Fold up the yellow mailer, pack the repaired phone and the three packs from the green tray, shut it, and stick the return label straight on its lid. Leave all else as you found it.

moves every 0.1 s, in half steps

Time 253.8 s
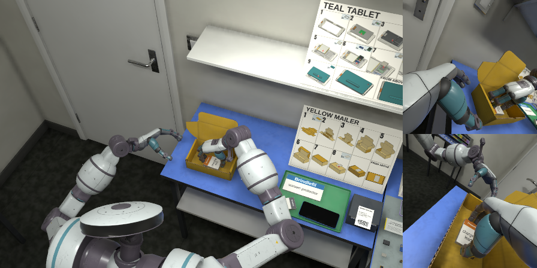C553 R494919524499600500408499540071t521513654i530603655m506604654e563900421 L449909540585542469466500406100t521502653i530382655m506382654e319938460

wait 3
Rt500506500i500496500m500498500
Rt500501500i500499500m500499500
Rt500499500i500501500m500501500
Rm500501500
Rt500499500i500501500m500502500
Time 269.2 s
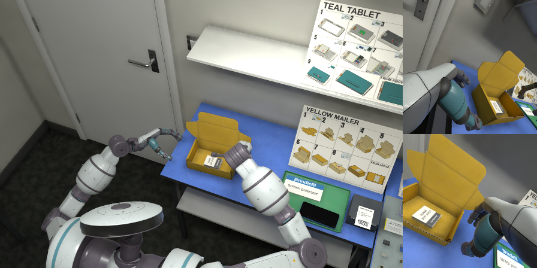C553 R528898506500600500537500593058t521518653i530597655m506597655e579890397 L449909540585542469466500406100t521502653i530382655m506382654e319938460

R603506468
R600506468500502500500
R599506470
R596504470500502500500
R596502470e519472426
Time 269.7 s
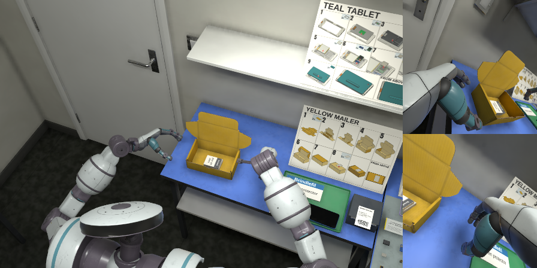C553 R553900498500600500538500592058t521518653i530597655m506597655e587886376 L449909540585542469466500406100t521502653i530382655m506382654e319938460

R594502468500502500500
R596502467
R596506467500502500500
R585516473
R572524481
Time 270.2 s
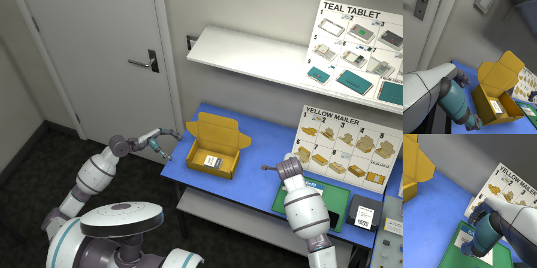C553 R576902491500600500539500592058t521518653i530597655m506597655e590879359 L449909539585542469466500406100t521502653i530382655m506382654e319938460

R564528485
R561528485e503482463
R561526485
R560524486
R545524489
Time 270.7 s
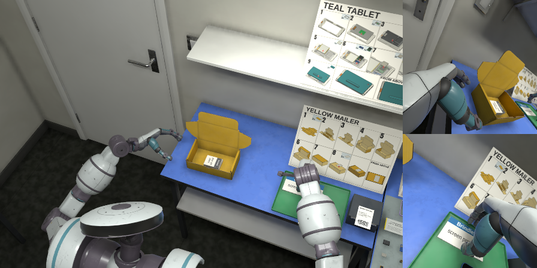C553 R591908487500600500539500592058t521518653i530597655m506597655e590876351 L449909539585542469466500406100t521502653i530382655m506382654e319939460

R528524493
R511514496
hold
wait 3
Ri500502500m500499500
Rt500493501i498510501m500487494
